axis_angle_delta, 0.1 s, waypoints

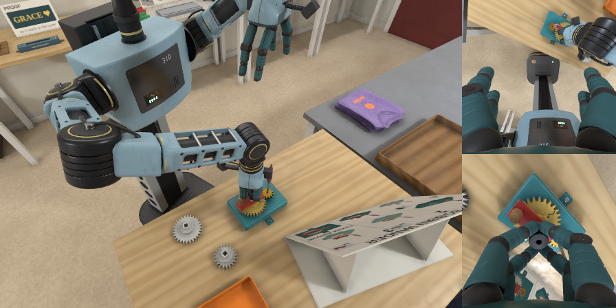R 495 -64 921, 3 7 -100, -38 93 5, 0, tips 19 -7 131, 19 8 132, -19 7 132, -19 -7 131. L 440 57 1262, 0 0 -100, 0 -100 0, 112, tips 19 66 131, 19 -66 131, -19 -66 131, -19 66 131. Base. Camera 677 -405 1531, -39 53 -75, 82 57 -3

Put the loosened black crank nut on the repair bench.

right position: 0.0 0.0 0.0; rotation: -0.04 -0.06 1.00 30.6; thumb: 0.0 0.8 -0.4; index: 0.0 -1.2 -0.6; middle: 0.0 -1.3 -0.6; ring: 0.0 1.2 -0.6
left position: 0.0 0.0 0.0
base: 0.0 0.0 0.0
